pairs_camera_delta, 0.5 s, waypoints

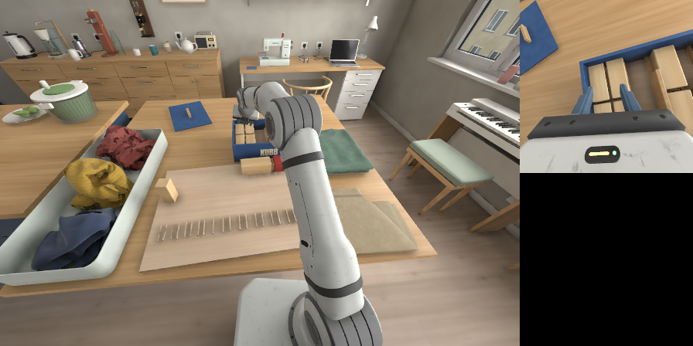R -74 -248 904, -13 14 98, 99 12 12, 49. Base. Head 3 46. Camera 1465, 0 -70 -72

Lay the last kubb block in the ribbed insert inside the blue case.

position x=-60 y=+82 z=-94 rotation rx=-23.8 ry=-6.0 rz=+28.9 grip=+18 | base forward=+0 left=+0 turn_left=+0.0 | head pan=-0.1 tilt=+0.0
